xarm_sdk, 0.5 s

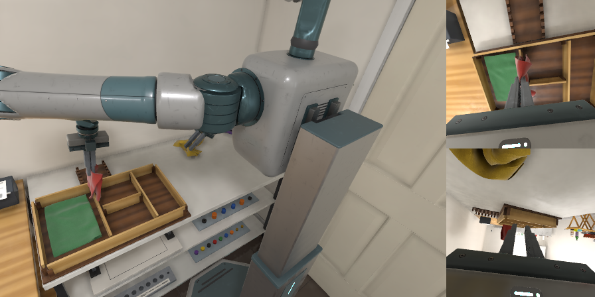R 602 -33 110, -26 87 -41, -96 -29 0, 22. L 538 452 182, 0 11 -99, -3 -99 -11, 3. Base. Camera -319 550 855, 62 -56 -56, -60 -79 12
right.set_servo_cartesian([601.8, -33.5, 109.8, 179.4, 65.6, -73.9])
right.set_gripper_position(147)
left.set_servo_cartesian([538.0, 451.6, 182.5, -173.5, 0.3, -1.8])
left.set_gripper_position(19)
base.move(0.0, 0.0, 0.0)

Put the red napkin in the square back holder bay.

right.set_servo_cartesian([601.9, -33.7, 109.7, 179.5, 65.7, -73.8])
left.set_servo_cartesian([544.9, 484.2, 160.3, -171.8, -0.3, -0.7])
left.set_gripper_position(34)
base.move(0.0, 0.1, 0.0)
